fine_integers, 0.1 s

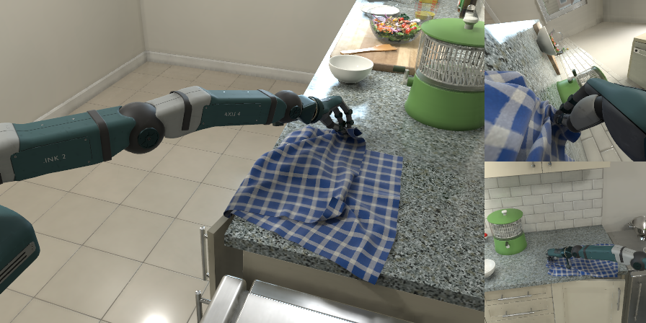R 770 -554 946, 28 -54 -79, 85 -24 47, 0, tips 15 41 124, 21 51 126, 4 49 125. Camera -310 -640 1523, 79 27 -55, 33 -94 1
76982,-55381,94578,20675,13848,-905,0,1472,4056,12363,2120,5053,12566,382,4926,12491

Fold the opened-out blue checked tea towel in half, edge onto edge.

77133,-55374,94204,20563,13842,-877,7,2099,7818,10140,1807,2287,10962,546,3616,11718
